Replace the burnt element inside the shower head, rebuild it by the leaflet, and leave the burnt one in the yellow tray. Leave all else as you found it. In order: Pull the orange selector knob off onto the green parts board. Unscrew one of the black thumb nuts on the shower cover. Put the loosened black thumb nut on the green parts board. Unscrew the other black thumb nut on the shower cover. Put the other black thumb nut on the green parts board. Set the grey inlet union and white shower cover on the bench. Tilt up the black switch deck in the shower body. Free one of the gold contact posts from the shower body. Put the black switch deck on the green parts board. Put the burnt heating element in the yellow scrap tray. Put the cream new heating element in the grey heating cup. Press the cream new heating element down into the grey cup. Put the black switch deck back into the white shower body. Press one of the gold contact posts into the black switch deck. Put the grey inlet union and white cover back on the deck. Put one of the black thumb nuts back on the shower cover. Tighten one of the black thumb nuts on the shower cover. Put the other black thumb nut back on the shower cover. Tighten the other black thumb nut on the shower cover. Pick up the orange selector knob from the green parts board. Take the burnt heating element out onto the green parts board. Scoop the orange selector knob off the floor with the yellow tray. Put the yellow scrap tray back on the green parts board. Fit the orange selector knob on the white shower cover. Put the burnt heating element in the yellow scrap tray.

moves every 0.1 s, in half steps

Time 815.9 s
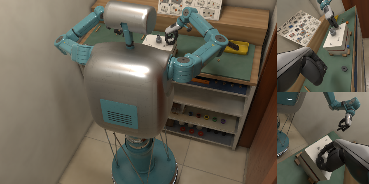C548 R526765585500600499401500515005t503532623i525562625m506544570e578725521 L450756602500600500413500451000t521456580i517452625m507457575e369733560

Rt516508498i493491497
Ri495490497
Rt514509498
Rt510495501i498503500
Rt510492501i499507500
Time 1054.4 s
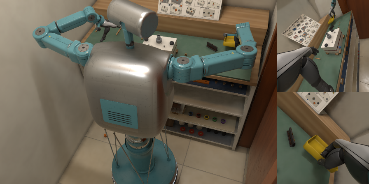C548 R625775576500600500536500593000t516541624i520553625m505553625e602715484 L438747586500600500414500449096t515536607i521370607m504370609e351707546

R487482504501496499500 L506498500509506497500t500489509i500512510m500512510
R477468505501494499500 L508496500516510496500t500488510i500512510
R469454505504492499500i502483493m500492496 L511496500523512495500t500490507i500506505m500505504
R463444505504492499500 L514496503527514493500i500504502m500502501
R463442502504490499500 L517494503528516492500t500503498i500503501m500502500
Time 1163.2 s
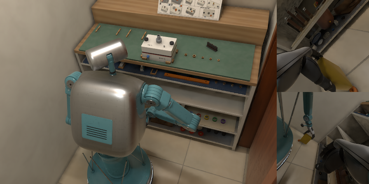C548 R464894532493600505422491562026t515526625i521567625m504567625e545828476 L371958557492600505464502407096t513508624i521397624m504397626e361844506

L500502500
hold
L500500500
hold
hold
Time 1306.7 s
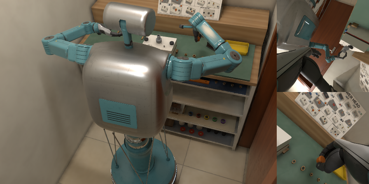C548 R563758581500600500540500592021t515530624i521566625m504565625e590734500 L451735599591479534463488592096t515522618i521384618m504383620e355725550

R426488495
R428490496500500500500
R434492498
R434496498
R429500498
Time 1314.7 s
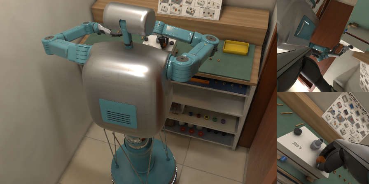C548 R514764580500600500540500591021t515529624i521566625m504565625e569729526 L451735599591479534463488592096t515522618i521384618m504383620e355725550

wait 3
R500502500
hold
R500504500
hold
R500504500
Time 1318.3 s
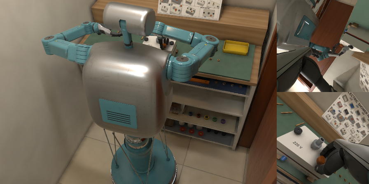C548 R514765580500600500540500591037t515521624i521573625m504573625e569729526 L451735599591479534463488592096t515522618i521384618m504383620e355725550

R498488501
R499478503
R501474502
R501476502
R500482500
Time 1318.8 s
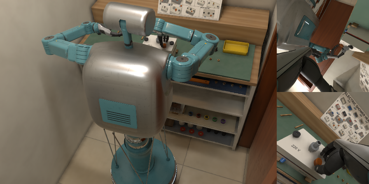C548 R514760580500600500540500592037t515521624i521573625m504573625e569727527 L451735599591479534463488592096t515522618i521384618m504383620e355725550

R499488498
hold
R500500500
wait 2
Rt500505500i500496500m500496500
hold
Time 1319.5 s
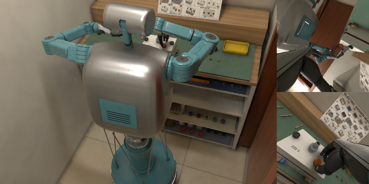C548 R514759580500600500540500592033t515523624i521571625m504571625e569727527 L451735599591479534463488592096t515522618i521384618m504383620e355725550

hold
Rt500504500i500497500m500496500
Ri500497500m500496500
Rt500503500i500497500
Rt500503500i500497500m500496500
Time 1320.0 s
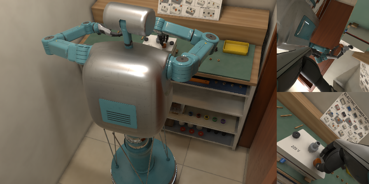C548 R514759580500600500540500591023t515528624i521566625m504565625e569727527 L451735599591479534463488592096t515522618i521384618m504383620e355725550

Rt500503500i500497500m500496500
Rt500503500i500497500
Rt500503500i500497500m500496500
Rt500503500i500497500m500496500
Rt500503500i500497500m500496500
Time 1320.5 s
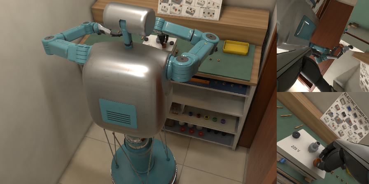C548 R514759580500600500540500591013t516532624i521562625m504560625e569727527 L451735599591479534463488592096t515522618i521384618m504383620e355725550

Rt500504500i501497500m500496500
Ri501496500m500496500
Rt499504500m500496500
Rt499504500i500496500m500496500
Ri500496500m500496500
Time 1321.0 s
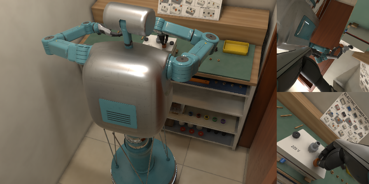C548 R514759580500600500540500591003t515537624i521557625m504554625e569727527 L451735599591479534463488592096t515522618i521384618m504383620e355725550

Rt500504500i500496500m500496500
Rt500504500i500496500
Rt500504500i500496500
Rt500501500i499499500
Rt501506498i499496498m500498499
Rt501509497i499494498m500497499
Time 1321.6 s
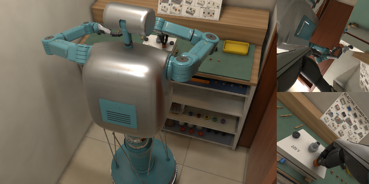C548 R514759580500600500540500591000t515542624i521552625m504550625e569727527 L451735599591479534463488592096t515522618i521384618m504383620e355725550

Rt501509497m500497499
hold
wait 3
R500502500
R500508500
R500514500
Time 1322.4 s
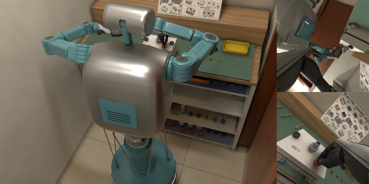C548 R514760580500600500540500592000t515543624i521552625m504549625e569727527 L451735599591479534463488592096t515522618i521384618m504383620e355725550

R500516500
R502516499
R502518499
hold
hold
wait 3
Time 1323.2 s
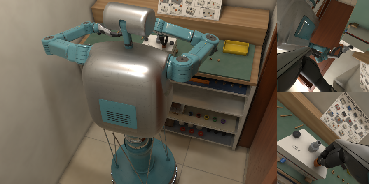C548 R514760580499600500540500592000t515543624i521552625m504549625e569728527 L451735598591479534463488592096t515522618i521384618m504383620e355725550

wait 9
R502512499
R503508501
R503502501
R503500501
R500498500
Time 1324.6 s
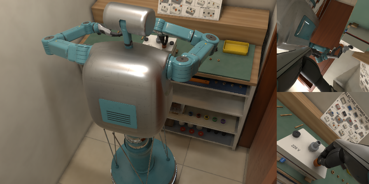C548 R514760580500600500540501591000t515543624i521552625m504549625e569728527 L451735599591479534463488592096t515522618i521384618m504383620e355725550

R500498500
hold
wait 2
Rt501500499i500502499m500505500
Rt500487501i500514501m500512501
Rt500478501i501522501m499523501
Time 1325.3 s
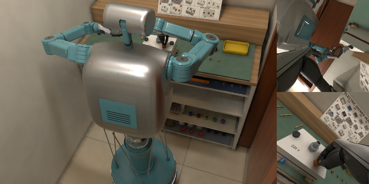C548 R514760580500600500540500591005t515538624i521558625m504556625e569727527 L451735599591479534463488592096t515522618i521384618m504383620e355725550

Rt500478501i500520501m500520501
Rt500486500m500514500
Ri500504499
Ri500501499
hold
hold
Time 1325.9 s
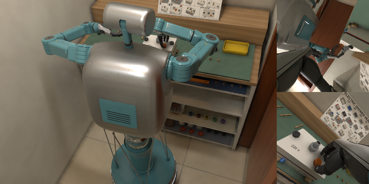C548 R514760580500600500540500591040t515519625i521574625m504574626e569727527 L451735599591479534463488592096t515522618i521384618m504383620e355725550

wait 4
R500502500
R500506500
R498510501
R498516501
R497520499
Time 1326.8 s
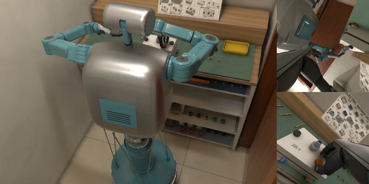C548 R514762580500600500540500592040t515519625i521574625m504574626e569728526 L451735599591479534463488592096t515522618i521384618m504383620e355725550

R499518498
R501514497
hold
hold
hold
R500500500t500507500i500495500m500494500
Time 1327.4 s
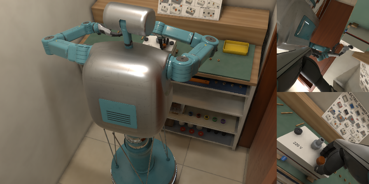C548 R514765580500600500540500592040t515519625i521574625m504574626e569730526 L451735599591479534463488592096t515522618i521384618m504383620e355725550

R499500498t500512500i500490500m500488500
Rt500512500i500489500m500488500
Rt500505500i500493500m500494500
Rt500502500i500499500
Rt501504498i500498499m501497498
Rt501508498i499496499m501496498
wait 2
Ri500495498
Rt500506498
hold
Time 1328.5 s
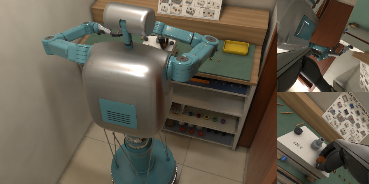C548 R514765579500600500540500591021t515530624i521566625m504565626e569730526 L451735599591479534463488592096t515522618i521384618m504383620e355725550

hold
hold
hold
hold
R499498498
R499496498
hold
R500496500
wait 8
R499498498
hold
hold
Rt500503499i500498499m500498499
Rt500499500i500499500m500499500
Ri500501500m500501500
Rt500498500i500502500m500502500
Rt500498500i500502500m500502500
Rt500497500i500503500m500503500
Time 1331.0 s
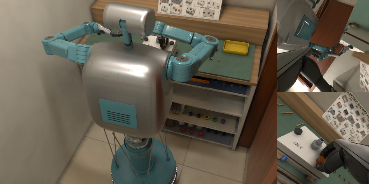C548 R513764579500600500540500592026t515527624i522569625m504568626e569730526 L451735599591479534463488592096t515522618i521384618m504383620e355725550

Rt500495500i500505500m500506499
Rt500495500i500504500m500504499
Ri500501500
hold
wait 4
R500496500
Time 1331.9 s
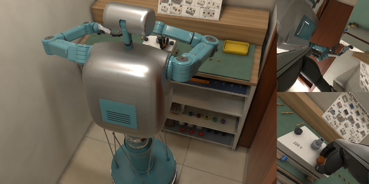C548 R513765579500600500540500592035t515522624i522572625m504572625e569730526 L451735599591479534463488592096t515522618i521384618m504383620e355725550

R500488500
R500476500
R500468500e502478508
R500468500e504468507
R502472499
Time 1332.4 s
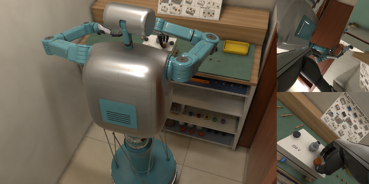C548 R513759579500600500540500592035t515522624i522572625m504572625e569726527 L451736599591479534463488592096t515522618i521384618m504383620e355725550

R502480499e504476503
hold
hold
hold
hold
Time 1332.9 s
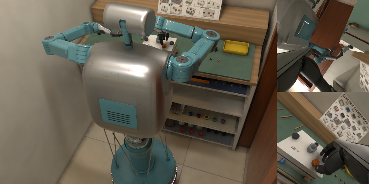C548 R514756579500600500540500592035t515522624i522572625m504572625e569723528 L451735599591479534463488592096t515522618i521384618m504383620e355725550

R518498500500502500500i500501500e516484492
R540496500500506500500t501504500i499498500m500498500e531472482
R562492498500508500500t500502500i500499500
R573490499500510500500m500499500
R582492503501510502500t500505500i500497500m500498500
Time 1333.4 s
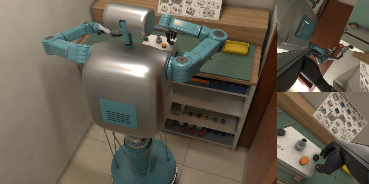C548 R527755579500600500546500589031t515524624i521571625m504571625e577719522 L451735599591479534463488592096t515522618i521384618m504383620e355725550

R584498507500512500500t500499500i500501500m500499500e545492457
R583506514500512500500t500503500i500498500m500498500
R580512520500514500500t500498500i500500501m500499500
R581516522500514500500i500499500
R582516519500514500500
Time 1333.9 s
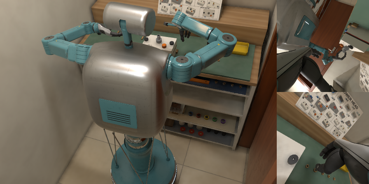C548 R548757583499600500556501583029t515525624i521569625m504569625e586719513 L451735599591479534463488592096t515522618i521384618m504383620e355725550

R581516517502514499500
R581516517502516499500
R582520519500516500500
R583522523500514500500
R582520525499514498500
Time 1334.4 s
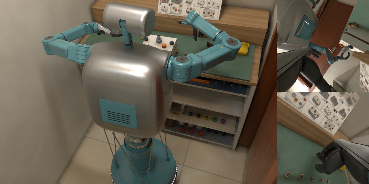C548 R570762589499600500566501575029t515525624i521569625m504569625e590721507 L451735599591479534463488592096t515522618i521384618m504383620e355725550

R578518525502514499500
R574520523502514499500
R574526518502514499500
R564542519500512500500
R552556523500512500500
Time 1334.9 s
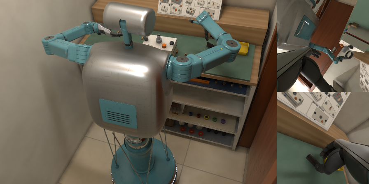C548 R588770594499600499575501566029t515525624i521569625m504569625e590723507 L451735599591479534463488592096t515522618i521384618m504383620e355725550

R538556521502510499500
R529544517502508499500
R515524508
hold
R498500501
hold
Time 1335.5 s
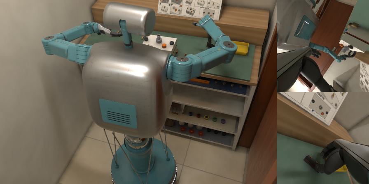C548 R593777597499600500578501563029t515525624i521569625m504569625e587727509 L451735599591479534463488592096t515522618i521384618m504383620e355725550

hold
hold
R501506502
R501514502
R499522503
R499528503
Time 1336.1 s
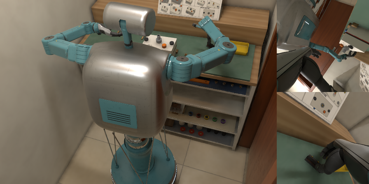C548 R593781598499600500578501563029t515525624i521569625m504569625e587728509 L451735599591479534463488592096t515522618i521384618m504383620e355725550

R502530504
R502530504
R499524503
R497518504e497502504
R499510503
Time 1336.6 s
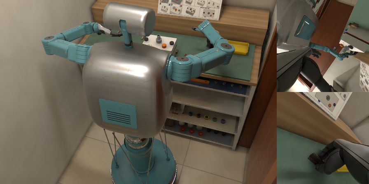C548 R593787599499600500578501563029t515525624i521569625m504569625e585730510 L451736599591479534463488592096t515522618i521384618m504383620e355725550

hold
hold
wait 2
Rt500504500i500496500m500495500
hold
Rm500495500
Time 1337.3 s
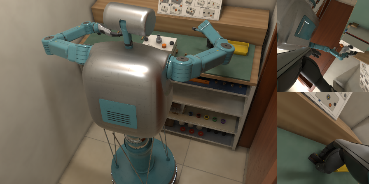C548 R593787599499600500578501563023t515528624i521566625m504565625e585730510 L451735599591479534463488592096t515522618i521384618m504383620e355725550

Rt500503500i500496500m500495500
Rt500503500i500496500m500495500
Rt500503500i500496500m500495500
Rt500503500i500496500m500495500
Rt500503500i500496500m500495500
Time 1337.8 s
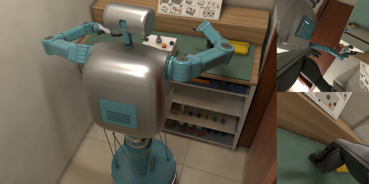C548 R593787599499600500578501563012t515531624i521561625m504558625e585730510 L451735599591479534463488592096t515522618i521384618m504383620e355725550

Rt500504500i500496500m500495500
Rt500504500i500496500m500495500
Rt500504500i500496500m500501500
Rt500499500i500495500m500501499
Ri500495500
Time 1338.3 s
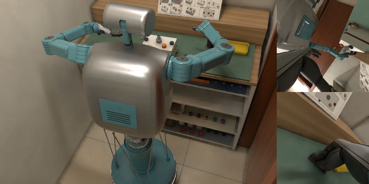C548 R593787599499600500578501563006t515534624i521554625m504556625e585730510 L451735599591479534463488592096t515522618i521384618m504383620e355725550

Ri500495500
Rt500506499i500499499m500498500
Rt501511498i499497498m500496499
Rt501514496i499495497
Rt501511497i499493497m500496499
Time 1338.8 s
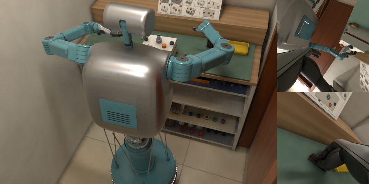C548 R593787599499600500578501563002t515537624i521553625m504555625e585730510 L451735599591479534463488592096t515522618i521384618m504383620e355725550

Ri499492497m500495498
hold
hold
hold
hold
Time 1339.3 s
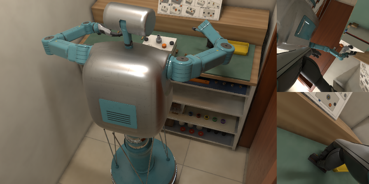C548 R593787599499600500578501563001t515537624i520553625m504554625e585730510 L451735599591479534463488592096t515522618i521384618m504383620e355725550

R502486499
R504474498
R510460497
R514454497
R527456495
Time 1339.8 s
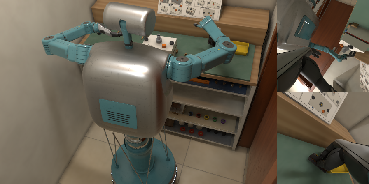C548 R595779598499600500578500563001t515537624i520553625m504554625e587727509 L451735599591479534463488592096t515522618i521384618m504383620e355725550

R538468492
R546480488500496500500
R548490485500492500500
R554498482500490500500
R558500482500490500500
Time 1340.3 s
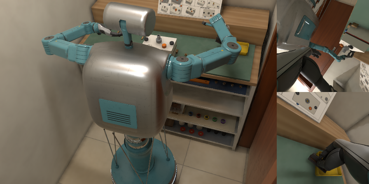C548 R608775595499600500574501567001t515537624i520553625m504554625e591725505 L451735599591479534463488592096t515522618i521384618m504383620e355725550

R557502484500490500500e514490479
R554500486500490500500
R554500488501490497500
R555500490502490499500
R553508489500490500500
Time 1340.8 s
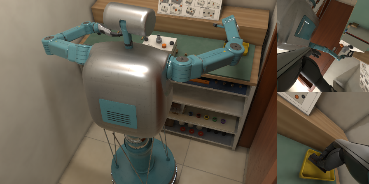C548 R622775591499600500568500574001t515537624i520553625m504554625e593724501 L451735599591479534463488592096t515522618i521384618m504383620e355725550

R547516487500492500500
R537530488
R527538491t500511496i500493497
R513538495
R504530498
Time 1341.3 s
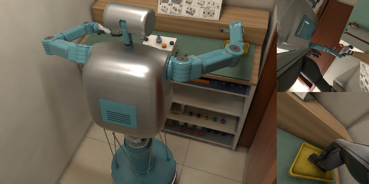C548 R629784589499600500566500575001t515537624i521553625m504554625e593726501 L451735599591479534463488592096t515522618i521384618m504383620e355725550

R498516501
hold
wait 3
R502502499
hold
R502504499500498500500
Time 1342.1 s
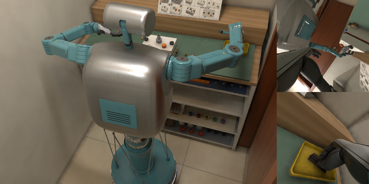C548 R629785589500600500566500575001t515537624i521553625m504554625e592727501 L451735599591479534463488592096t515522618i521384618m504383620e355725550

hold
R499504498
R499504498
R502506499
hold
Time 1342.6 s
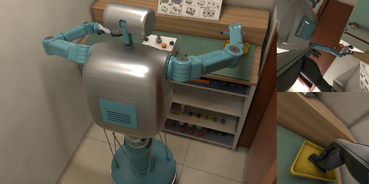C548 R630786589500600500565500576001t515537624i521553625m504554625e592728501 L451735599591479534463488592096t515522618i521384618m504383620e355725550

R500504500
R500500500
hold
hold
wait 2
Ri500494498
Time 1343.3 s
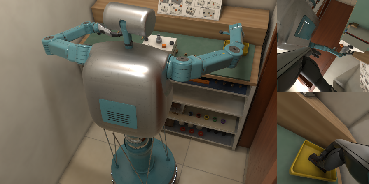C548 R630786589500600500565500576001t515537624i521553625m504553625e592728501 L451735599591479534463488592096t515522618i521384618m504383620e355725550

hold
hold
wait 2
R500500500497500499500
hold
R498500501500500500500t500506499i500497499m500498499
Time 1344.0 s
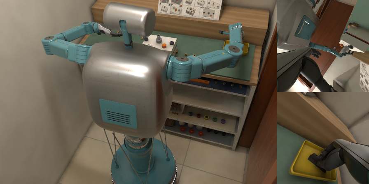C548 R630786589500600499565501576001t515537624i521553625m504554625e592728502 L451735599591479534463488592096t515522618i521384618m504383620e355725550

Rt500501500i500499500m500499500
Rt500499500i500501500m500501500
Rt500499500i500502500m500502500
Rt500498500i500503500m500503500
Rt500498500i500503500m500503500
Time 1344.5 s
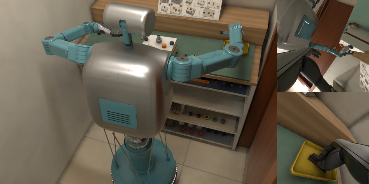C548 R629786589500600500565500576006t515535624i521555625m503556625e592728501 L451735599591479534463488592096t515522618i521384618m504383620e355725550

Rt500492500i500510500m500509500
Rt500488500i500514500m500514500
Rt500491500
hold
Rm501502500
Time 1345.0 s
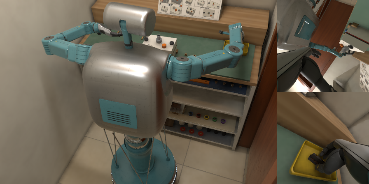C548 R630786589500600500565500576031t515524624i521569625m503570625e592728501 L451735599591479534463488592096t515522618i521384618m504383620e355725550

hold
hold
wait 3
R500494500
R502480499
R500462496
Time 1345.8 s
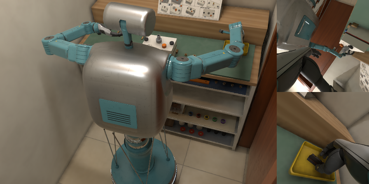C548 R630783589500600500565500576032t515523624i521570625m504570625e592727501 L451735599591479534463488592096t515522618i521384618m504383620e355725550

R495446489
R490438485
R486438480
R479446477500498500500
R472454472500496500500
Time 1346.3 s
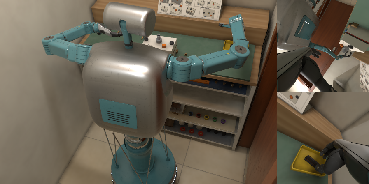C548 R626769584500600500565500576032t515523624i521570625m504570625e597722494 L451735599591479534463488592096t515522618i521384618m504383620e355725550

R465462466498492501500
R457468464498488501500
R451472462498486501500
R451474460498486501500
R451474460498488501500
